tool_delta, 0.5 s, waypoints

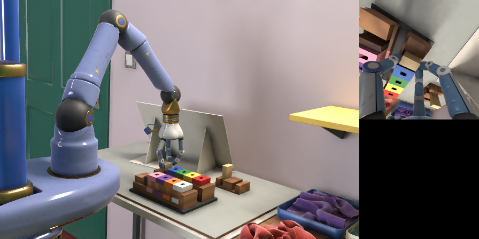R -6 469 1489, 6 100 -5, 67 0 74, 27, tips 0 -48 148, 7 4 146, -7 4 146. Base. Camera 574, 1 20 98, 100 -6 0

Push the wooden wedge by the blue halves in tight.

R500500496500500500486t500505500i498497499m502497498 B500500500
